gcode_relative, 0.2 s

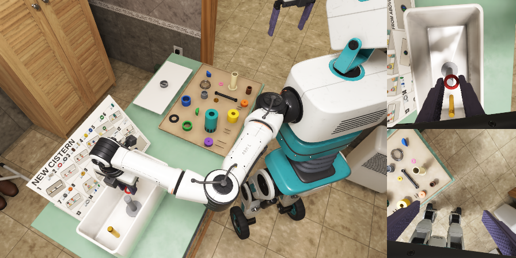R 438 -38 1189, 0 0 -100, 0 -100 0, 128. L 22 723 1019, 1 -1 -100, -63 -78 1, 30. Base. Camera -344 604 1849, 53 -16 -83, -30 -96 0

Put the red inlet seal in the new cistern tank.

T2 G91 G1 X-28.7 Y30.2 Z-2.7 A0.1 B0.0 C0.5 S0.0
